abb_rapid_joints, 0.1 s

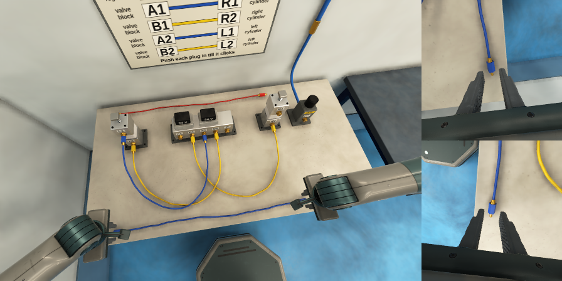R joints 78 44 -103 134 -111 93 2, 410 -233 65, 0 -20 -98, 100 1 0, 31. L joints 77 80 -101 128 66 -82 143, 403 480 64, 0 20 -98, -100 -1 0, 31. Torso joints 804. Base. Camera 387 121 797, 39 -4 -92, -14 -99 -1
T_ROB_R: MoveAbsJ [77.8,44.1,-102.7,134.0,-111.0,92.6,2.2], vmax, fine, tool0;
T_ROB_R: g_MoveTo 31.0;
T_ROB_L: MoveAbsJ [76.5,79.7,-100.7,127.7,65.5,-81.7,142.8], vmax, fine, tool0;
T_ROB_L: g_MoveTo 31.0;
Set_torso [804.0];
Set_base [0.0,0.0,0.0];

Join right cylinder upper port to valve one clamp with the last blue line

T_ROB_R: MoveAbsJ [76.8,44.1,-103.3,133.3,-112.4,92.0,1.8], vmax, fine, tool0;
T_ROB_L: MoveAbsJ [75.5,79.1,-101.2,126.9,64.5,-80.6,143.1], vmax, fine, tool0;
Set_base [0.1,0.0,0.0];
